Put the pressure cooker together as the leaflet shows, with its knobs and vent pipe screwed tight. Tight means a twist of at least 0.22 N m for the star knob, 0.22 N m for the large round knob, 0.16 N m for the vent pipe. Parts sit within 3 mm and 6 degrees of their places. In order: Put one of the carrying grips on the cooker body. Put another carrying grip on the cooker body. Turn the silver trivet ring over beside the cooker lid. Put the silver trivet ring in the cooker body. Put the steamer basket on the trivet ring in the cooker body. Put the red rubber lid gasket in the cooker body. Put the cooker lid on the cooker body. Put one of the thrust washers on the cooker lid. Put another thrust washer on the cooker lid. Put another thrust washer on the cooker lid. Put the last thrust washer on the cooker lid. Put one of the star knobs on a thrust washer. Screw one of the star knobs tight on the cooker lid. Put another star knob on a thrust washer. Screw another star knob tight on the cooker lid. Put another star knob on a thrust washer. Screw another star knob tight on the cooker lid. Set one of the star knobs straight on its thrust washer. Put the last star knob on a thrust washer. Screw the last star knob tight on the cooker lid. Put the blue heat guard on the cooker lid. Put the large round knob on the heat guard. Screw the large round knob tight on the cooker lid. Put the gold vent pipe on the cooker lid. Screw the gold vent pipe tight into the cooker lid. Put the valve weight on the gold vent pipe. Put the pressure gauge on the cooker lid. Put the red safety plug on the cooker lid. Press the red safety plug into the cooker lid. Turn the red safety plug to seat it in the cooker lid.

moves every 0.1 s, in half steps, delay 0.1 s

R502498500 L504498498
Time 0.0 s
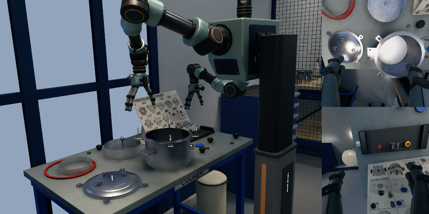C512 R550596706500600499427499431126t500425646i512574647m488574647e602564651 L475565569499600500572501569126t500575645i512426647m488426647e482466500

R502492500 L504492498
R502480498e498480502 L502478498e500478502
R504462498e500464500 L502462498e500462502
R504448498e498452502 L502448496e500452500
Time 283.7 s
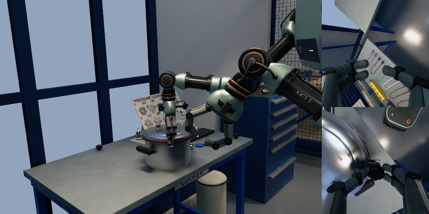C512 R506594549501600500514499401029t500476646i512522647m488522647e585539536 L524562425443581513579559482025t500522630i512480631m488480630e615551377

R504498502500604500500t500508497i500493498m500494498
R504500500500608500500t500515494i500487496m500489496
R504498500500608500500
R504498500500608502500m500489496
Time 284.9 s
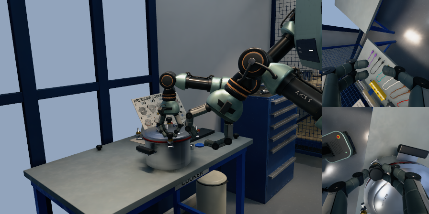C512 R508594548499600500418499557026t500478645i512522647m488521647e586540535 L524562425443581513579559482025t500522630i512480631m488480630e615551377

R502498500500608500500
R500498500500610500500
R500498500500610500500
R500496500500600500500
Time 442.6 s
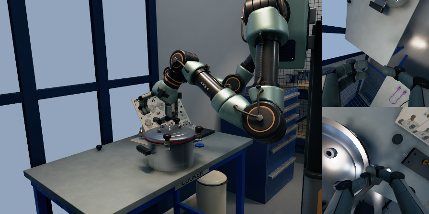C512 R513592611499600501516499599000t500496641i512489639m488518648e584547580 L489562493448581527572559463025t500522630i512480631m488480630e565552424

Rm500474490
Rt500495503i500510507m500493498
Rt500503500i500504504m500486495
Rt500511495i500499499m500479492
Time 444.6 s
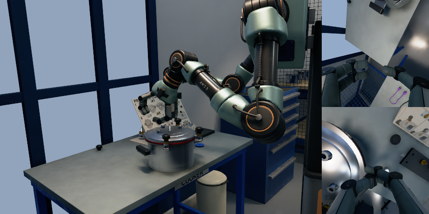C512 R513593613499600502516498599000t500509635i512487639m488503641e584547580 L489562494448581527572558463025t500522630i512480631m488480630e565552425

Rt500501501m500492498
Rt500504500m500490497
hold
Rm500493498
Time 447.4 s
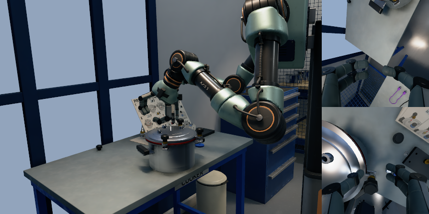C512 R514594611499600501516499599046t500468645i512530647m488531646e585548579 L489562493448581527572559463025t500522630i512480631m488480630e565552424

R518500476500468500500
R524500474500450500500
R528500482500430500500
R529500491500412500500
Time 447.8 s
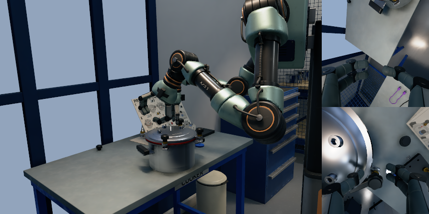C512 R518595606499600501488499599046t500468645i512530647m488531646e588550575 L489562493448581527572559463025t500522630i512480631m488480630e565552424

R524500498500404500500
R518498504500402500500
R512498505500410500500
R506498505500428500500
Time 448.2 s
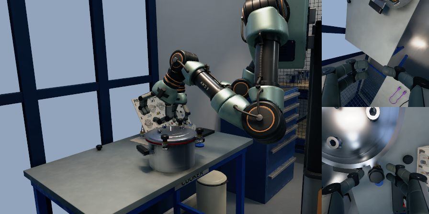C512 R522595606498600500427499569046t500468645i512530647m488531646e592552573 L489562493448581527572559463025t500522630i512480631m488480630e565552424

R504498502500452500500
R504498500500472500500
R504498500500488500500
hold
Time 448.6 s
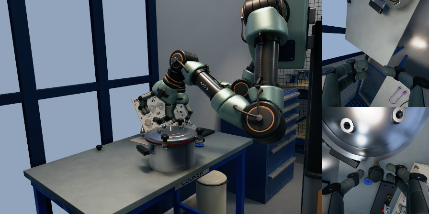C512 R522595607499600499410499543046t500468645i512530647m488531646e592553574 L489562493448581527572559463025t500522630i512480631m488480630e565552424

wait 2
Rt500505500i500495500m500495500
R502498502
Rt500505500i500495500m500495500
Rt500505500i500495500m500495500
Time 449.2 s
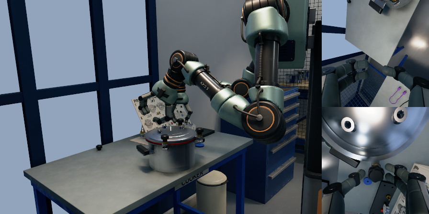C512 R522595607499600499410499543039t500471645i512527647m488527646e592552574 L489562493448581527572559463025t500522630i512480631m488480630e565552424

Rt500505500i500495500m500495500
Rt500505500i500495500m500495500
Rt500505500i500495500m500495500
Rt500505500i500494500m500495500
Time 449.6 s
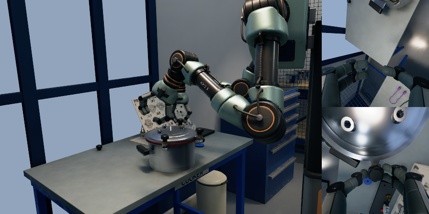C512 R522595607499600499410499543029t500476646i512522647m488522647e592552574 L489562493448581527572559463025t500522630i512480631m488480630e565552424

Rt500506500i500494500m500494500
Rt500506499i500493499m500494499
Rt500502499i500493499m500493499
Ri500493499m500493499
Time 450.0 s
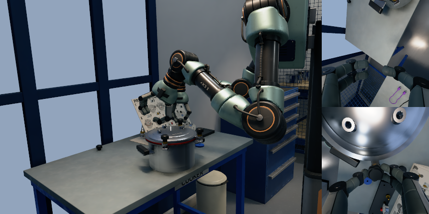C512 R522594607499600499409499542024t500478646i512519648m488520647e592552574 L489562493448581527572559463025t500522630i512480631m488480630e565552424

Ri500498499
Rt500502499m500493499
Rt500503499i500496499m500497499
Rt500507498i500493498m500495498
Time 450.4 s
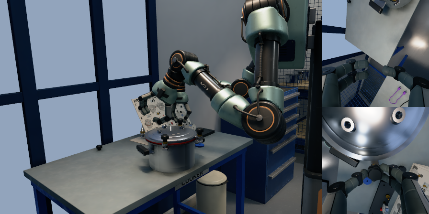C512 R522594608499600500409499542025t500476646i512518647m488518647e592552574 L489562493448581527572559463025t500522630i512480631m488480630e565552425

Rt500510497m500494497
Ri500495498m500494498
Rt500507498
Rt500508498i500493497m500493498
R502506500500504500500t500509497i500492497m500492497
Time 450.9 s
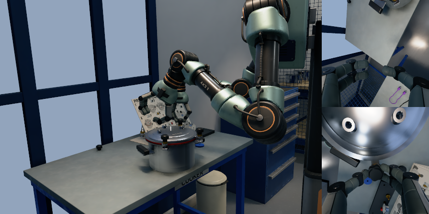C512 R522594607499600499409499542023t500479645i512518647m488519647e592552574 L489562493448581527572559463025t500522630i512480631m488480630e565552424

Rt500510497i500491497m500491497
R502506500500504500500t500511497i500491497m500490497
Rt500513497i500489497m500489497
Rt500513496
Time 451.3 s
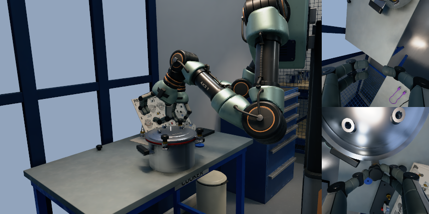C512 R522594607499600500410499544021t500479644i512517646m488518646e592552574 L489562493448581527572559463025t500522630i512480631m488480630e565552425

Rt500512496
Rt500511496i500490497m500490497
Rt500510497i500491497m500491497
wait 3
Rt500511497
Ri500490497m500490498
hold
hold
Ri500491497m500491497
Rt500510497
Rt500509497i500492497m500492497
Rt500510497
Rt500511497i500491498m500491498
Rt500513496i500489497m500489497
hold
Rt500512496
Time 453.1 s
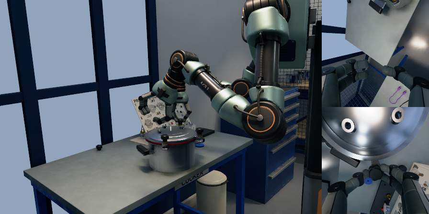C512 R522594607499600500410499544021t500479644i512517646m488518646e592552574 L489562493448581527572559463025t500522630i512480631m488480630e565552425

Rt500511497i500490497m500490497
Ri500491497m500491497
Rt500511497
Rt500510497m500491498
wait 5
Rm500492497
Ri500489497m500490497
hold
hold
R504506500t500510497
hold
Rt500509497i500490497
Rt500509498
hold
R504508500
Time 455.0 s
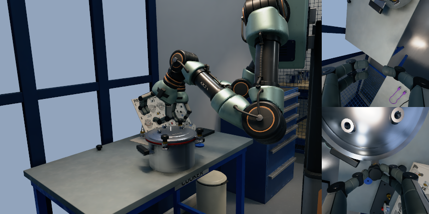C512 R522594607499600500410499544021t500479644i512517647m488517646e592552574 L489562493448581527572559463025t500522630i512480631m488480630e565552425

Rm500491498
Rt500508498
Ri500491498m500492498
Rt500507498
Ri500492498m500493498
Rt500507499
Rt500506499i500493498
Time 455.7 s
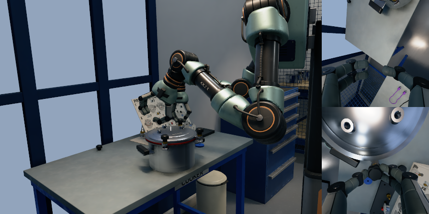C512 R522594607499600500410499544022t500478645i512517647m488518647e592552574 L489562493448581527572559463025t500522630i512480631m488480630e565552425

R504506500m500493498
Ri500496498m500496498
Rt500505499i500497498
Rm500496499
Rt500507498i500494498m500494499
Rt500511496i500491497m500491497
Rm500490497
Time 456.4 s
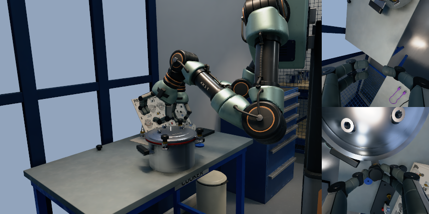C512 R522594607499600500410499544022t500479644i512518646m488518646e592552574 L489562493448581527572559463025t500522630i512480631m488480630e565552425

hold
Rt500512497i500490497m500490497
R500504502t500513496i500489497m500489497
R496504504
R489506509500498500500t500512496i500490497
R481506514t500512496m500491497
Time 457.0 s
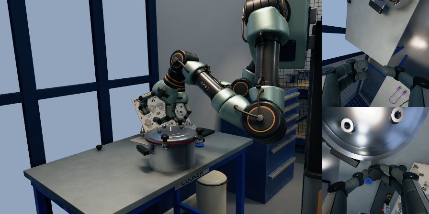C512 R522594608499600499410499544021t500478645i512516646m488517646e592552574 L489562492448581527572559463025t500522630i512480631m488480630e565552425

R474504520500496502500i500493498
R466502523500496502500t500515496
R464500523500496502500t500518495
R464498523502496504500i500496498
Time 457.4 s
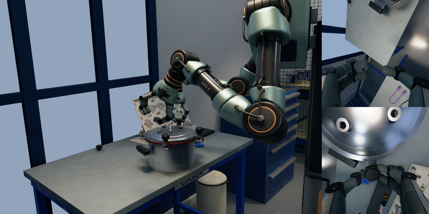C512 R518595610500600499409501540021t500473646i512512645m488512644e588550578 L490562492448581527572559464025t500522630i512480631m488480630e565552425

R472498518502498502500
R481498512502500502500t500517495
R487496509t500516495i500494499m500494499
Rt500515495
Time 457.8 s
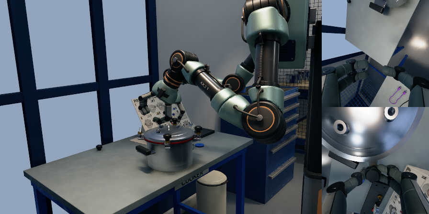C512 R514595613501600498407501537021t500475646i512512644m488513644e584547581 L489562493448581527572559463025t500522630i512480631m488480630e565552425

Ri500498499m500497499
Rt500514496i500496499m500496500
Rt500512497m500497500
Ri500499500m500499500
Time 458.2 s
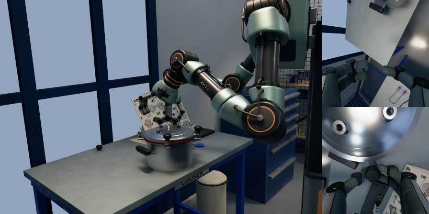C512 R514595613500600499407501538021t500474646i512512645m488513645e584547581 L489562493448581527572559463025t500522630i512480631m488480630e565552425

Rt500511497i500497500m500498500
Ri500500499m500500499
R496500504t500511497i500500499
Rm500499499
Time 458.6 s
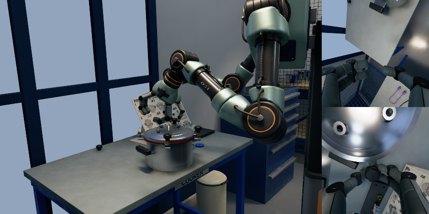C512 R514594613500600499407500538023t500473646i512513646m488514645e584546581 L489562492448581527572559463025t500522630i512480631m488480630e565552425

Rt500513496i500498499m500497499
Rt500518494i500490497m500491498
Rt500521493i500491497
Rm500492497
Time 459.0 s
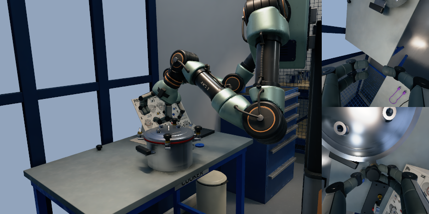C512 R514594613500600499408501538021t500474646i512512645m488513645e584546581 L489562492448581527572559463025t500522630i512480631m488480630e565552425

Ri500491498m500492498
Rt500518495i500491498m500492498
Rt500517495i500495498m500495499
Rt500516495i500493497m500494498
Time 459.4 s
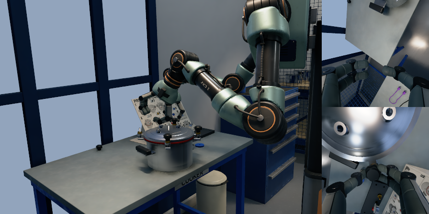C512 R513594613500600499408500538020t500475646i512512645m488512645e584546581 L489562492448581527572559463025t500522630i512480631m488480630e565552425

Rt500514496i500494498m500495499
Rt500513496i500498499m500498499
hold
Ri500499499
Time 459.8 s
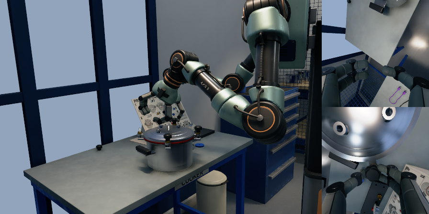C512 R513594613500600499407500538022t500474646i512513645m488513645e584546581 L489562493448581527572559463025t500522630i512480631m488480630e565552425

Rt500514496i500497499m500497499
Rt500516495i500494498m500494498
Rt500518495i500490498m500491498
Ri500493498m500493498
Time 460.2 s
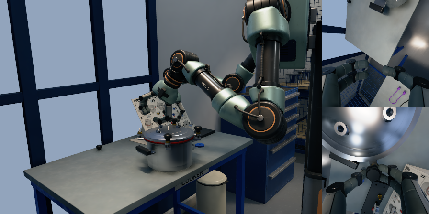C512 R514594613500600499408500538021t500475645i512513645m488514645e584546581 L489562492448581527572559463025t500522630i512480631m488480630e565552425

Rt500517495i500493498m500493498
R498504502t500508498i500501500m500501500
R502504502t500500499i500505501m500504501
R506502501500500502500t500498500i500507501m500506501
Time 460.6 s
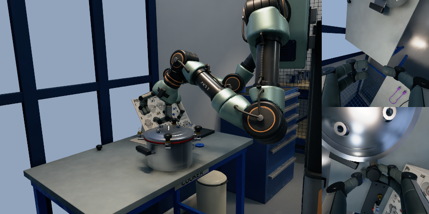C512 R514594613500600499408500538022t500475646i512514646m488515645e584546581 L489562492448581527572559463025t500522630i512480631m488480630e565552425

R508502499t500495500i500509500m500507500
R510500497t500494500i500509500m500509500
Rt500498500i500508500m500508501
hold
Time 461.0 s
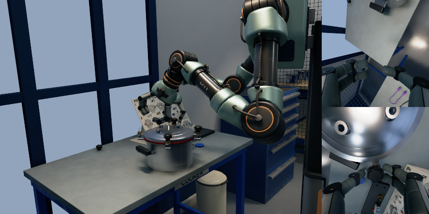C512 R515595613499600499408500538038t500469646i512525646m488524646e585548580 L489562493448581527572558463025t500522630i512480631m488480630e565552425

hold
Rt500501500i500500501m500499500
Rt500505500i500496500m500495500
Rt500505500i500495500
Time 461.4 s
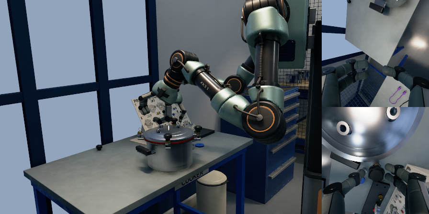C512 R515595612499600499408500538040t500470646i512528647m488527647e586548580 L489562493448581527572559463025t500522630i512480631m488480630e565552424

Rt500505500i500495500m500495500
Rt500505500i500495500m500495500
R502498498t500505500i500495500m500495500
Rt500506500i500495500m500495500
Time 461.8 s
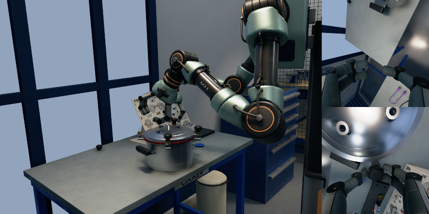C512 R515595613499600499408499538029t500476646i512522647m488522647e586548580 L489562493448581527572559463025t500522630i512480631m488480630e565552424

Rt500506500i500494500m500494500
Rt500507499m500493499
Rt500507499i500493499m500493499
Rt500502499i500493499m500496499
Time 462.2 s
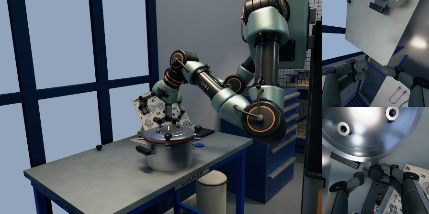C512 R515594612499600499407499538023t500479646i512519647m488519648e585548580 L489562493448581527572559463025t500522630i512480631m488480630e565552424

Rt500504499i500497499
Rt500508497i500495498m500494498
Rt500512496i500492497m500491497
hold
hold
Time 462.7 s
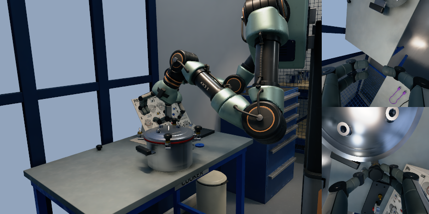C512 R515594612499600499407499538022t500479646i512518647m488519647e585548580 L489562493448581527572559463025t500522630i512480631m488480630e565552425

R502506500500502500500
Rt500508498i500494498m500493498
R502506500500506500500t500505499i500497499m500496499
R502506500500508500500t500502500i500499500m500499500
